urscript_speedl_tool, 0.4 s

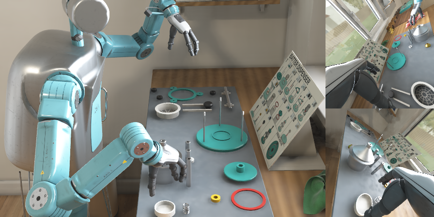R -14 765 1057, 1 100 1, 73 -1 68, 84, tips 15 -3 124, 21 95 127, 4 97 125. L 55 593 1700, 0 100 -1, -75 1 66, 96, tips 15 12 123, 21 -106 124, 4 -106 125. Base. Camera 865, -1 45 89, 100 3 0

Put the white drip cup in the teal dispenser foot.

speedl(in_tool([-0.004, -0.021, 0.040, 0.00, 0.00, -0.01]), a=5) # right
rq_move(34) # right
set_thumb([0.000, 0.000, 0.000]) # right
set_index([-0.001, 0.000, -0.001]) # right
set_middle([0.000, -0.002, 0.000]) # right
speedl(in_tool([0.000, 0.000, 0.000, 0.00, 0.00, 0.00]), a=5) # left
rq_move(0) # left
set_thumb([0.000, 0.000, 0.000]) # left
set_index([0.000, 0.000, 0.000]) # left
set_middle([0.000, 0.000, 0.000]) # left
set_base([0.000, 0.000, 0.000])
